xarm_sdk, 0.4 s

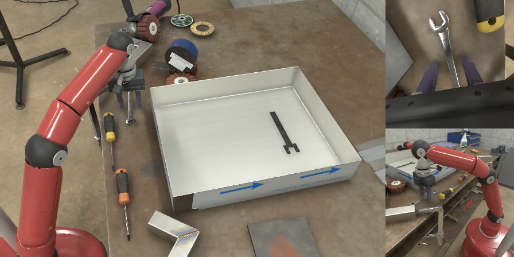R 403 363 869, -1 -1 -100, -100 10 1, 45. Camera 416 -489 1669, 15 65 -74, 98 -22 0
arm.set_servo_cartesian([403.1, 363.3, 868.8, 179.7, -0.4, -95.5])
arm.set_gripper_position(348)

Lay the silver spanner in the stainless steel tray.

arm.set_servo_cartesian([403.1, 364.3, 863.9, 179.7, 0.1, -95.6])
